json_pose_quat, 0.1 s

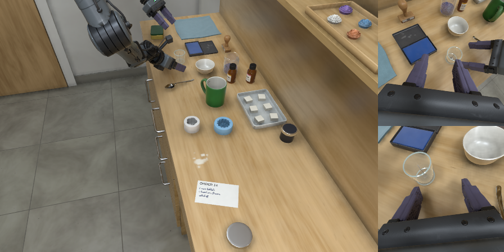R 390 -26 783, 65 39 -65, 51 -86 0, 76. L 390 121 906, 56 -50 -66, -67 -75 0, 48. Base. Camera 205 -1095 1522, 15 67 -72, 97 -23 -1
{"right": {"position": [0.390, -0.026, 0.783], "rotation": [0.111, -0.875, -0.242, -0.404], "gripper": 0.076}, "left": {"position": [0.390, 0.121, 0.906], "rotation": [0.146, 0.851, -0.325, 0.386], "gripper": 0.048}, "base": [0.000, 0.000, 0.000]}

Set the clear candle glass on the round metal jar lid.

{"right": {"position": [0.388, -0.007, 0.788], "rotation": [0.124, -0.867, -0.270, -0.401]}, "left": {"position": [0.390, 0.122, 0.906]}}
